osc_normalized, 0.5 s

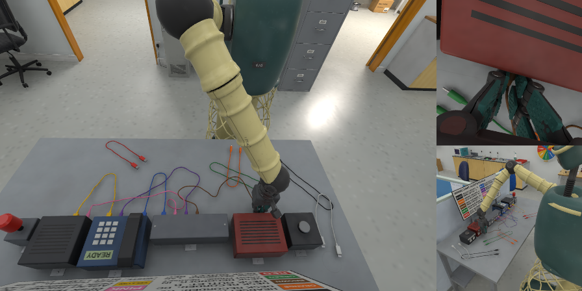R 729 -25 863, -1 0 -100, 1 -100 0, 11. Base. Camera 1024 -234 1593, -64 7 -77, 3 100 6

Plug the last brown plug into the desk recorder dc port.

[-0.037, -0.001, 0.003, -0.005, 0.003, 0.007, 0.50, 0.000, 0.000, 0.000]
